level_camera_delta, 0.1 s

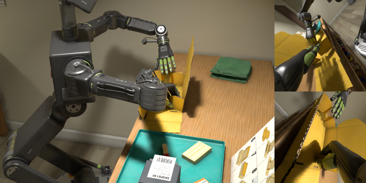R 144 874 1363, 47 85 -22, 43 0 90, 0, tips 15 40 123, 18 52 125, 3 51 124, -13 49 121, -27 49 109. L 138 850 1658, 22 95 -22, 10 20 97, 30, tips 55 -104 75, 27 -144 97, 5 -153 102, -17 -144 97, -40 -121 88. Base. Camera 1732, -1 50 86, 100 2 0

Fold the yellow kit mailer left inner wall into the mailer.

R500508498499500501500t504528485i501482492m501494496r500498499l500500500 L501507500500500500501t500500500i500500500m500499500r499500500l500498497 B500500500
